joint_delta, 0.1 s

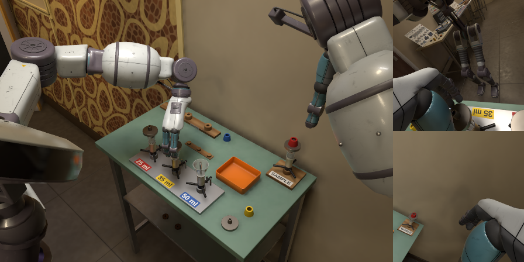R joints 114 36 -47 107 67 -116 55, 678 -143 544, 0 0 -100, 100 0 0, 119, tips 21 -13 152, 30 130 154, 6 130 155. L joints 123 57 -111 91 130 -90 -110, 629 341 152, -1 1 -100, 74 67 0, 64, tips 21 -16 154, 34 -100 155, 9 -101 155. Torso joints 479. Base. Camera 120 -386 934, 50 59 -63, 75 -66 -2

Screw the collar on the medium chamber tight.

R496501499502500501501500t500500500 L506573496551516661712499t500500500i500500500m500500500 T502 B500500500
